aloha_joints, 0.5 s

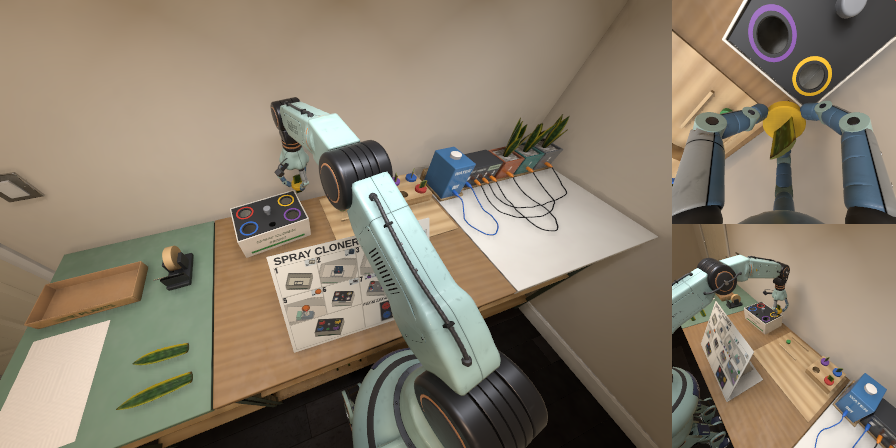R joints -10 57 41 -1 75 -10, 691 119 178, 6 1 -100, 94 34 6, 42, tips 0 -28 146, 25 14 146, -26 15 146. Torso joints 322. Base. Head -18 50. Camera 41 186 709, 61 -20 -77, -31 -95 0
[-0.172, 0.989, 0.717, -0.015, 1.305, -0.168, 0.29, 0.000, -0.028, 0.146, 0.025, 0.014, 0.146, -0.026, 0.015, 0.146, 0.322, 0.000, 0.000, 0.000, -0.316, 0.873]

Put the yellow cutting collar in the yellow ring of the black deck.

[-0.245, 1.106, 0.544, -0.017, 1.356, -0.070, 0.19, 0.000, -0.016, 0.142, 0.010, 0.006, 0.140, -0.011, 0.006, 0.140, 0.322, 0.000, 0.000, 0.000, -0.313, 0.872]
